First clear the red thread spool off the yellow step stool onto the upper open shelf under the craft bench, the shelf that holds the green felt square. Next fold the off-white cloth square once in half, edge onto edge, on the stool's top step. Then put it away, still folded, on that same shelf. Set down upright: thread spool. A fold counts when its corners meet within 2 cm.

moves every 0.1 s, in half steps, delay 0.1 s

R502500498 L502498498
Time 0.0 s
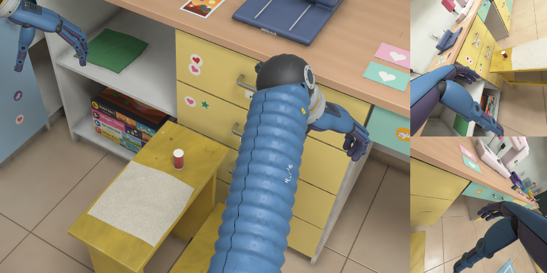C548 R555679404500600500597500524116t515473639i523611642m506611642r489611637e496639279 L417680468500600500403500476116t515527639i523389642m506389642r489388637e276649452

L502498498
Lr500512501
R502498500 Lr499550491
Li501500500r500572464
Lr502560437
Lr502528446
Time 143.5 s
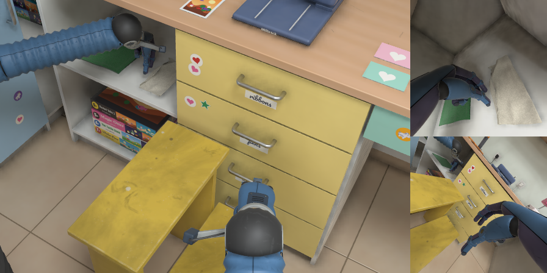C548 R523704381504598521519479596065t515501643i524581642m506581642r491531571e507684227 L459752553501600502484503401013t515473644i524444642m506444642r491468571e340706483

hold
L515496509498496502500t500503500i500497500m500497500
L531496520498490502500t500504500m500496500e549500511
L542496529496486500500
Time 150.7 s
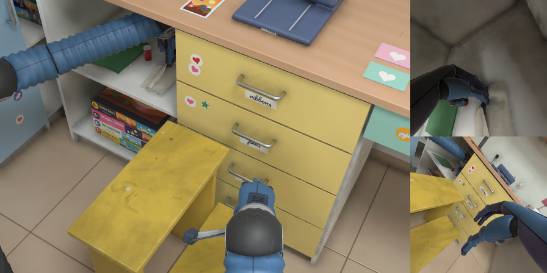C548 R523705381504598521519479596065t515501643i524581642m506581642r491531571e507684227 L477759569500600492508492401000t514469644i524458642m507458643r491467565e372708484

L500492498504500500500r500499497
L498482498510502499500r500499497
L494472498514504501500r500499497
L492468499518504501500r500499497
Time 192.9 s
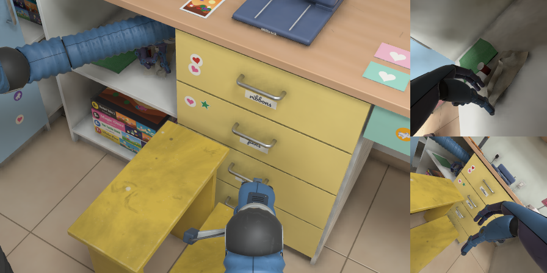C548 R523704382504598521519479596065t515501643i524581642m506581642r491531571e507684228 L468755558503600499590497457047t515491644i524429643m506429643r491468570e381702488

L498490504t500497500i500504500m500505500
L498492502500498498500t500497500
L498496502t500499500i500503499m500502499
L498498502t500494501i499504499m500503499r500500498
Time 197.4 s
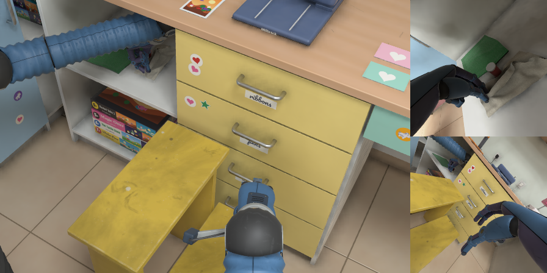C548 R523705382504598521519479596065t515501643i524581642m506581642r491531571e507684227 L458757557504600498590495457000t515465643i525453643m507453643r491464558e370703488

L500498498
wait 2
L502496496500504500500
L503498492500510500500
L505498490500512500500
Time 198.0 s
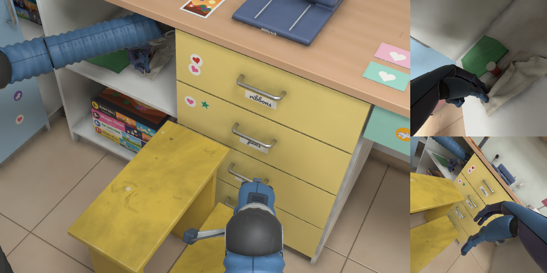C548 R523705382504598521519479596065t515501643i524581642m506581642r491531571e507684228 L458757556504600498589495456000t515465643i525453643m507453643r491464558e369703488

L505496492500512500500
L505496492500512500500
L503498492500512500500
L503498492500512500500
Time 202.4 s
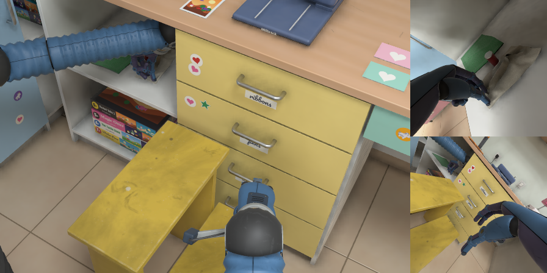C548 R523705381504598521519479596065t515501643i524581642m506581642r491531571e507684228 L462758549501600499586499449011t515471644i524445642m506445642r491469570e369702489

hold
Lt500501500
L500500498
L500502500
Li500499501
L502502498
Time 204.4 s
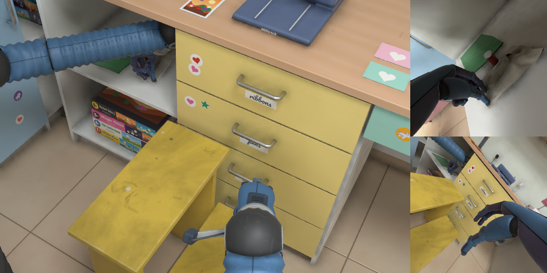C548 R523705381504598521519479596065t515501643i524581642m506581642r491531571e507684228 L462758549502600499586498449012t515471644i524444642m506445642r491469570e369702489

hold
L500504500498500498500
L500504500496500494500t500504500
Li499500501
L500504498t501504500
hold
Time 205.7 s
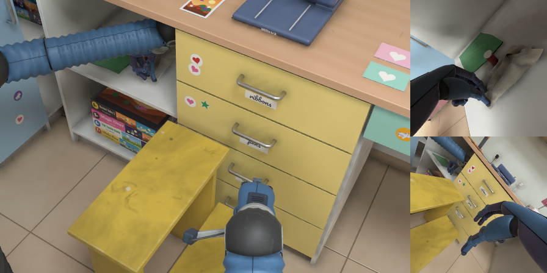C548 R523704381504598521519479596065t515501643i524581642m506581642r491531571e507684228 L462758549505600498586495450015t515473644i523444642m506443642r491469570e368702489

L496504500t500518499i500484500m500488500
L496504500t501520498m500490500
L496504500500500502500t501522497i500493500m500492500
L496502500t501521496i500490500m500490500
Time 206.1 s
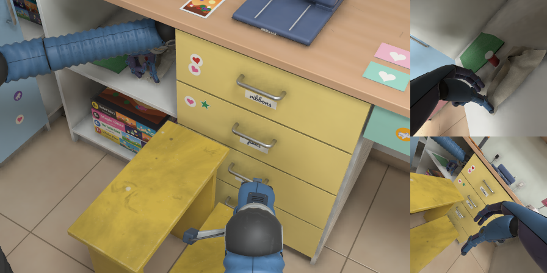C548 R523704382504598521519479596065t515501643i524581642m506581642r491531571e507684228 L460759550504600498587496450048t515492644i524429641m506429642r491469570e367702489

L494502500502498502500t500519496i500485501m500486501
L494502500t499505499i500485501m500486501
L494502500500500502500t499495501i500488500m500488500
L494504502t499491502i500493500
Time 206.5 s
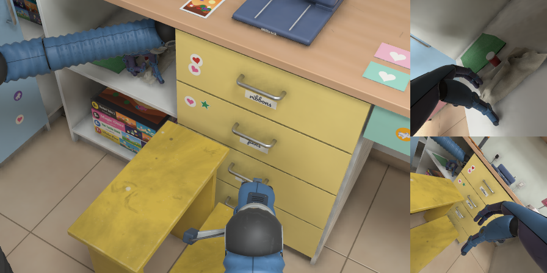C548 R523704381504598521519479596065t515501643i524581642m506581642r491531571e507684228 L460759550503600499587497451079t515509641i524415642m506415642r491469570e367702489

L494502502t500493501m500496500
L492502503i500499501m500499501
L492502501i500500501m500501501
L494502500i500501501m500502501
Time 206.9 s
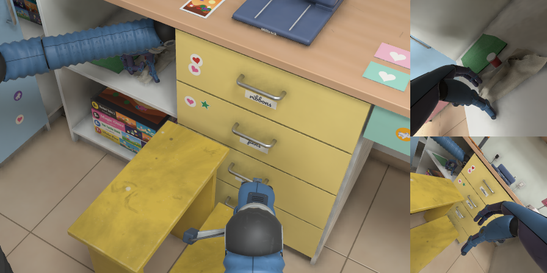C548 R523704382504598521519479596065t515501643i524581642m506581642r491531571e507684228 L458759551502600499587498451073t515500643i523412642m506411641r491469570e366702489

L494504500i500501501m500502501
L494504502i500501501m500502501
L494504502m500502501
L494504500500498500500i501499501
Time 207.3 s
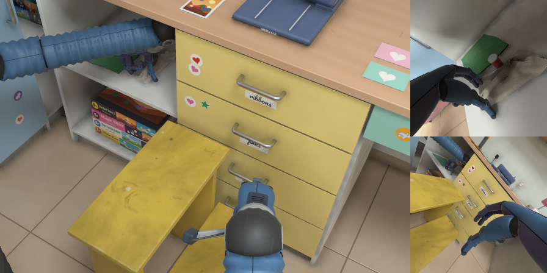C548 R523704381504598521519479596065t515501643i524581642m506581642r491531571e507684228 L457759552502600500587498451068t515499643i523417642m506415642r491469570e365701490

L494504500
L496504500498500500500
L498502500i500497500
L500496498
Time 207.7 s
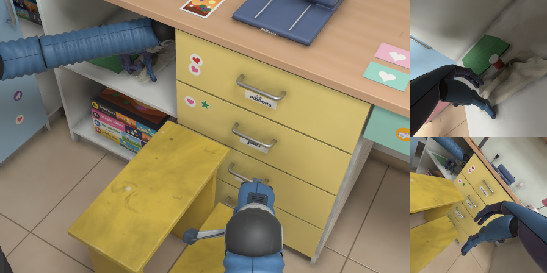C548 R523704381504598521519479596065t515501643i524581642m506581642r491531571e507684228 L456759552501600500587499451066t515499643i524418643m506417642r491469570e364701490

L500486498i500496500
L500476500i500498500
L500472500i500501500
L500480498i500502500m500501500
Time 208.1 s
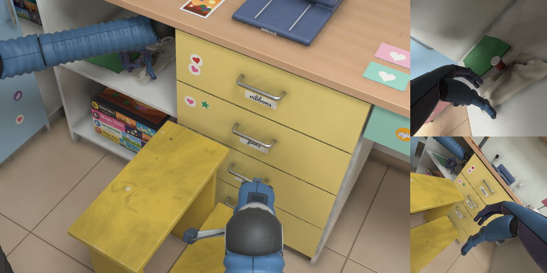C548 R523704382504598521519479596065t515501643i524581642m506581642r491531571e507684228 L456756552501600499587498451069t515499643i524415642m506416643r491469570e364701490

hold
hold
L502498500
Lt500498500i500502499m500503499
L504496502t499495501i500505500m500506500
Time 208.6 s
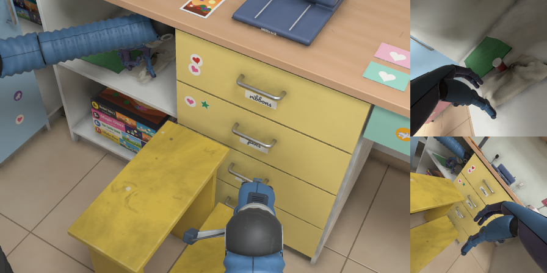C548 R523704381504598521519479596065t515501643i524581642m506581642r491531571e507684228 L456755552501600499587498451067t515499643i524416642m506417643r491469570e364700491

L504494506500502500500t499492501i500508500m500509500
L507492508t500490501i500510500m500510500
L507492508500502500500t500489501i500511500m500510500
L507494508500502498500t500489501i500511500m500510500
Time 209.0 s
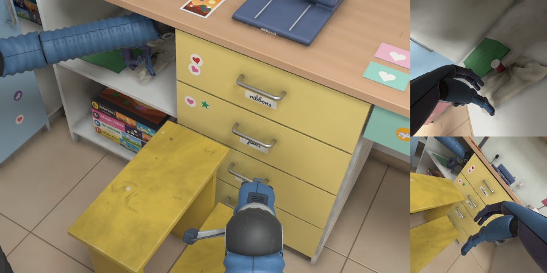C548 R523704382504598521519479596065t515501643i524581642m506581642r491531571e507684228 L457754553501600499587498450050t515491644i524425642m506426642r491469570e365699491

L507494508t500489500i500511500m500511500
L506494506500502500500t500489500i500511500m500511500
L506496506500504500500t500496500i500505500m500506500
L507496508t500497500i500505500m500504500
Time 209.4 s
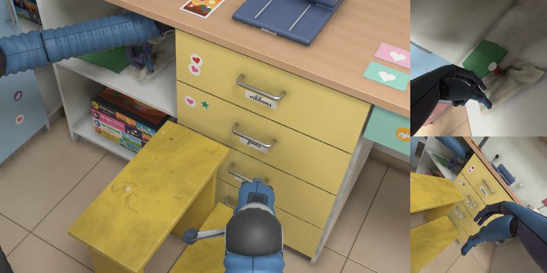C548 R523704382504598521519479596065t515501643i524581642m506581642r491531571e507684228 L458753555502600499586497449022t515477645i524439642m506440643r491469570e366699491

L507496508i500501500m500502499
L508498505500502498500t500494500i499503499m500503498r500499498
L506498506t500499500i500502500m500501500r500499500
L507498508500504500500t500499500m500501500
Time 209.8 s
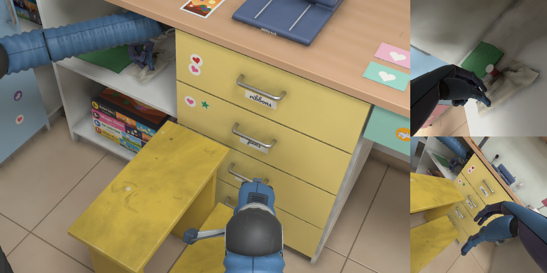C548 R523705382504598521519479596065t515501643i524581642m506581642r491531571e507684228 L460753557503600498585497448014t515473645i524443642m506445642r491469570e368698492

L507498508t500495500i500503499m500503499r500500499
L506498506500502500500t500500499i500501500m500501500r500501500
L506498506500502498500i500499500m500499500
L504502504t500503500m500498501r500500501
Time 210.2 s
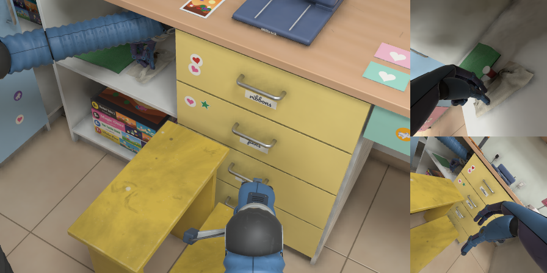C548 R523705382504598521519479596065t515501643i524581642m506581642r491531571e507684228 L461754558503600498584497446008t515469645i524446641m506447641r491468569e369698492

L502506502e502500500
L500510500t500501500
L500510498
L500510496
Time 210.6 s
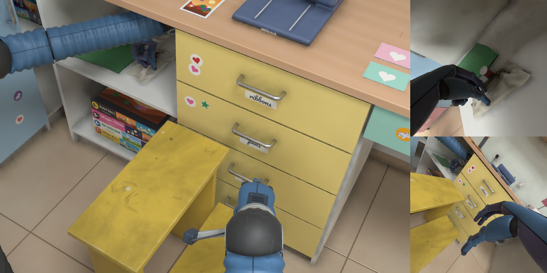C548 R523705382504598521519479596065t515501643i524581642m506581642r491531571e507684228 L462755559504600498584496445012t515472644i524445642m506445642r491468570e370698492

L500506498
L500502500
hold
hold
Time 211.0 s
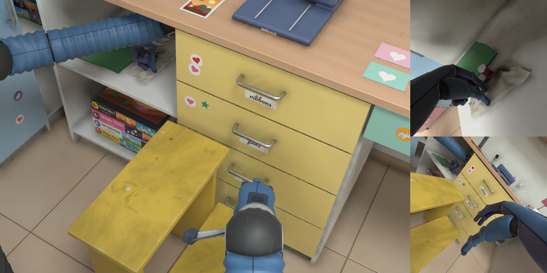C548 R523705382504598521519479596065t515501643i524581642m506581642r491531571e507684228 L462758559503600498584496445012t515472644i524445642m506445642r491468570e370699492

L500500498502500504500
L502504498505500508500
L502502498504500506500
hold
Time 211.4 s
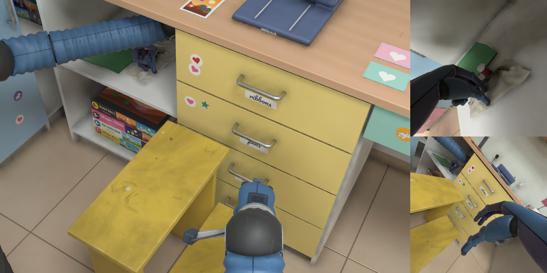C548 R523705381504598521519479596065t515501643i524581642m506581642r491531571e507684227 L462758559500600500584500445012t515472644i524445642m506445642r491468570e371699491

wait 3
L500500498
L500502498
L500504498
hold
hold
L500506500
hold
hold
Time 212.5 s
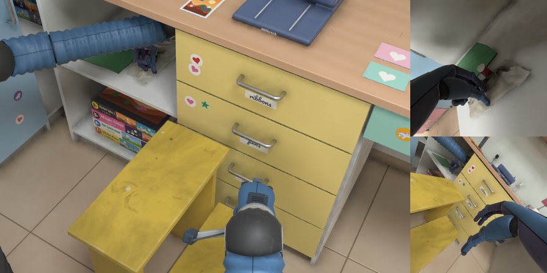C548 R523705381504598521519479596065t515501643i524581642m506581642r491531571e507684228 L462758559501600500584500445012t514472644i524445642m506445642r491468570e371699491

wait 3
L502506494i500500501
L503506492
L507506487t501501500
L509506485
L509506483
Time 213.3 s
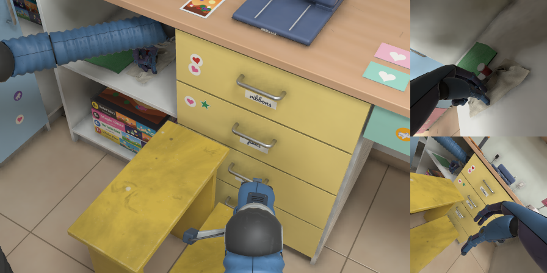C548 R523704382504598521519479596065t515501643i524581642m506581642r491531571e507684228 L462758558500600500584500445010t515470644i524445643m506445642r491468570e371699491

L507506483t500503500
L507506483t499503500
L509506485
L507506487t499504500
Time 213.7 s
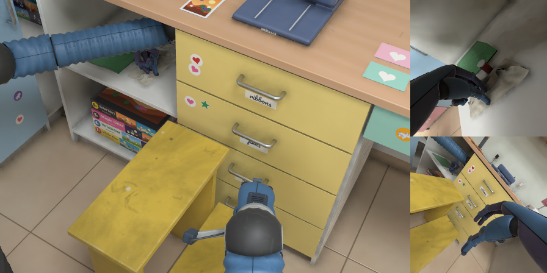C548 R523704381504598521519479596065t515501643i524581642m506581642r491531571e507684228 L463758556500600501584500445011t516471644i524445643m506445642r491468570e372700490

L505506490t499504500
L503506492i500500499
L504506494t499504500
hold
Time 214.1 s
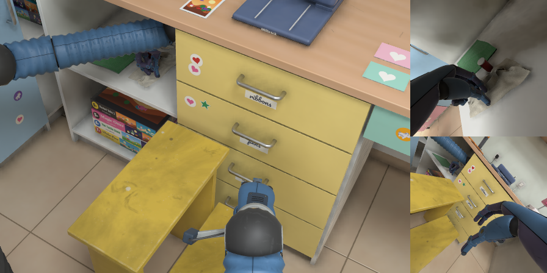C548 R523704381504598521519479596065t515501643i524581642m506581642r491531571e507684228 L464758554500600501584500445011t515472644i524445642m506445642r491468570e372701490

hold
Lt499504500
Li499497499m500497499
hold
Lm499497499
Li499495501m500496500
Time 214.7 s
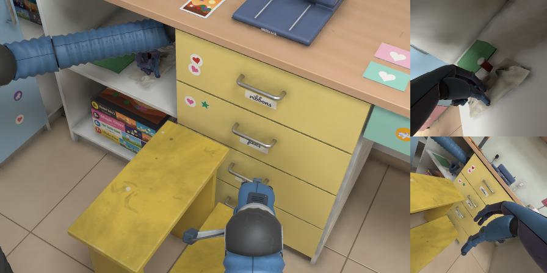C548 R523704381504598521519479596065t515501643i524581642m506581642r491531571e507684228 L465758554500600500584500445014t515472644i523443641m506443641r491468570e372701490

Lm500496500
Li500495501m500496500
Li500496500m500496500
Li500496500m500495501
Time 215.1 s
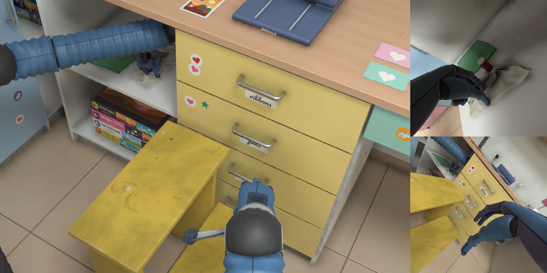C548 R523704381504598521519479596065t515501643i524581642m506581642r491531571e507684228 L465758554500600500584500445018t515472644i522438642m506438641r491468570e372701490

Li500495500m500495501
Li501495501m500495501
Li501495501m500495501
hold
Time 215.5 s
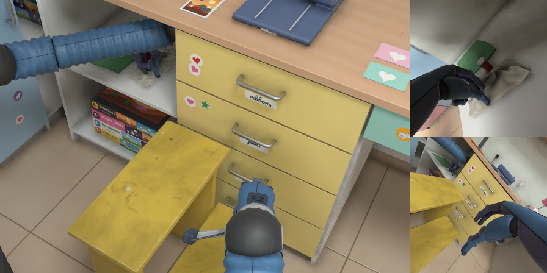C548 R523704381504598521519479596065t515501643i524581642m506581642r491531571e507684228 L465758554500600500584500445023t515472644i522433641m506433642r491468570e372701490

hold
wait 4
Li499494501m500495500
Li499493501m500494501
Li499493501m500494501
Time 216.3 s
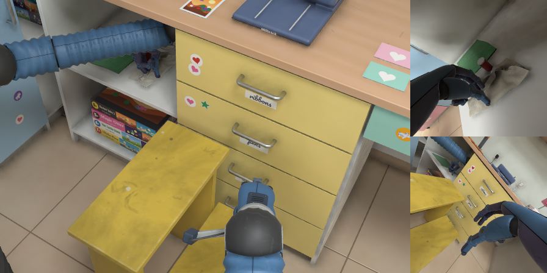C548 R523704381504598521519479596065t515501643i524581642m506581642r491531571e507684228 L465758554500600500584500445028t515472644i523428643m506428642r491468570e372701490

Li500493501m500494501
Li500493501m500495500
Lm500495500
Li500493501m500495500
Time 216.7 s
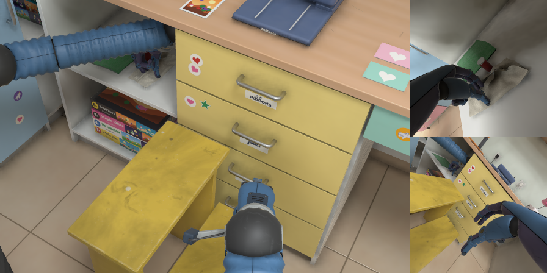C548 R523704381504598521519479596065t515501643i524581642m506581642r491531571e507684228 L465758554500600500584500445034t515472644i522423643m506421643r491468570e373701490

Lm500495500
Lm500495500
Li500494500m500495500
Lm500495500
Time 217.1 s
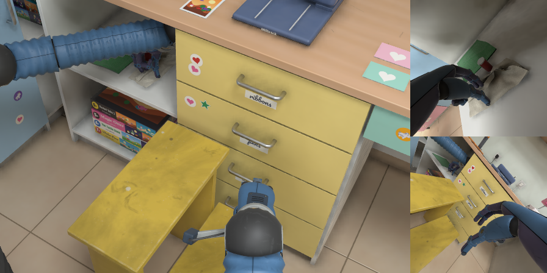C548 R523704381504598521519479596065t515501643i524581642m506581642r491531571e507684228 L465758554500600501584500445038t515472644i522422643m506415643r491468570e373701490

Li500494500m500495499
Li501494500m500495499
Li501494500m500495499
Li501495500
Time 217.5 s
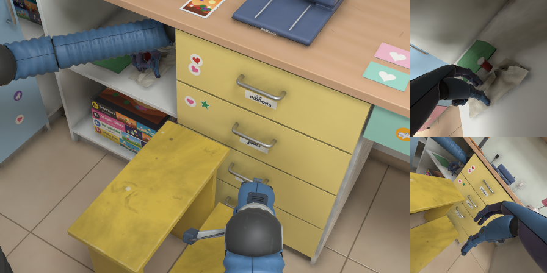C548 R523704382504598521519479596065t515501643i524581642m506581642r491531571e507684228 L465758554500600500584500445045t515472644i522415643m506408642r491468570e372701490

L502500496t500501500i501505499m500505500
L502488496i501509499m500510500
L500478498i501510499m500512500
L500474498i500509500m500511500
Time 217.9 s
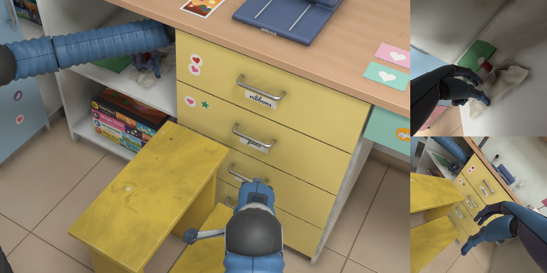C548 R523705382504598521519479596065t515501643i524581642m506581642r491531571e507684228 L465758554500600500584500445044t515473644i523417643m506411642r491468570e372701490

L500480496t500499500i500509500m500510500
L498490494i500510500m500511500
L493496492500502500500i500510500m500511500
L493498490i500511500m500511500
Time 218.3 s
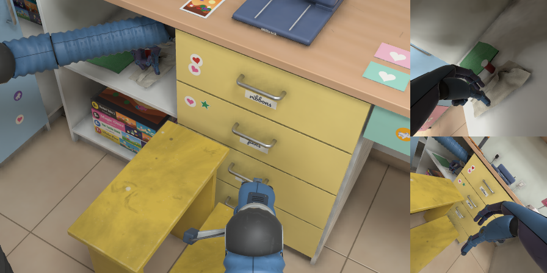C548 R523704381504598521519479596065t515501643i524581642m506581642r491531571e507684228 L464754553500600500584500445030t515472644i524429642m506425642r491468570e372700491

L493498490498502500500i500511500m500510500
L493498490498502500500i500506500m500510500
L493498490i500505500m500505500
L493498490500502500500i500503500m500505500
